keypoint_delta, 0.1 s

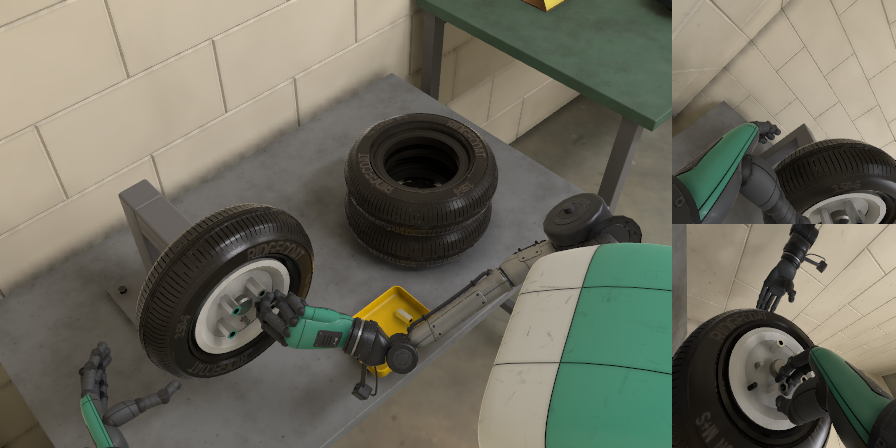R -139 948 700, -65 0 76, -69 -42 -59, 9, tips 10 34 123, 24 64 126, 5 51 122, -10 43 56, -22 42 51. L -328 933 576, 48 1 88, 88 -1 -48, 96, tips 15 21 118, 21 -115 119, 4 -115 120, -13 -116 117, -28 -113 96. Base. Camera 1208, -3 74 67, 100 4 0

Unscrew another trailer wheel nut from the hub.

R498502498503536503498470499t504490501i500508499m500524503r500498506l501497504 L499501500500499501500499501t500499500i500500500m500501500r500500500l500501500 B500500500
